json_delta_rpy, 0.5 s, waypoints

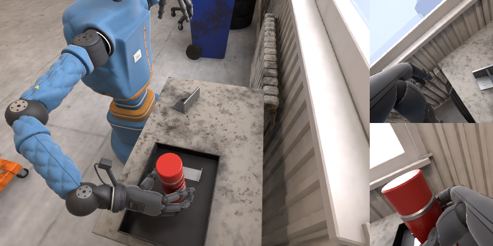R 524 -613 925, 37 78 -50, 91 -42 1, 96, tips 17 -13 122, 29 104 124, 6 107 125, -18 107 121. L 365 -26 1109, 0 0 -100, -100 0 0, 96, tips 17 13 122, 29 -106 123, 6 -107 125, -18 -107 121. Camera 627 -788 1439, -19 59 -79, 97 26 -5

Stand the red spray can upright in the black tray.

{"right": {"position": {"x": -5.6, "y": -13.9, "z": 2.7}, "thumb": {"thumb_x": 0.1, "thumb_y": -0.4, "thumb_z": 0.2}, "index": {"index_x": 0.2, "index_y": 1.4, "index_z": -0.1}, "middle": {"middle_x": 0.0, "middle_y": 0.2, "middle_z": 0.0}, "ring": {"ring_x": -0.4, "ring_y": 0.0, "ring_z": 0.1}}, "left": {"position": {"x": 0.1, "y": -0.1, "z": 0.0}, "rotation": {"roll": -0.1, "pitch": -0.1, "yaw": 0.0}}}
